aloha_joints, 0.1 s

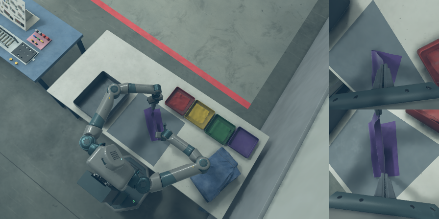R joints 89 40 -102 127 81 -64 54, 479 -88 893, 3 29 -96, 55 -80 -22, 1. L joints 91 20 -103 72 109 -86 112, 651 104 894, -28 -7 -96, 86 -45 -22, 2. Torso joints 699. Base. Camera 30 -341 2976, 30 16 -94, 58 -81 5
[1.581, 0.352, -1.793, 1.251, 1.906, -1.493, 1.961, 0.01, 1.556, 0.700, -1.776, 2.212, 1.410, -1.113, 0.949, 0.01, 0.699, 0.000, 0.000, 0.000]

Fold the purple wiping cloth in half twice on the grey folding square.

[1.573, 0.285, -1.815, 1.130, 1.931, -1.541, 2.079, 0.02, 1.529, 0.726, -1.762, 2.173, 1.454, -1.084, 1.076, 0.00, 0.697, 0.000, 0.000, 0.000]
